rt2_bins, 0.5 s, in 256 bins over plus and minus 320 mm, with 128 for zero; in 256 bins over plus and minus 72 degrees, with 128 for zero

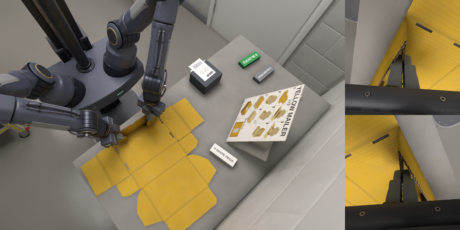R 376 -55 72, 11 26 -96, -93 38 -1, 2. L 377 103 68, 9 -23 -97, 93 37 0, 2. Base. Camera 730 -33 964, -31 23 -92, 59 80 0

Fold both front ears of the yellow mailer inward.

0 128 130 128 128 128 130 255 128 130 128 129 128 126 255 128 128 128
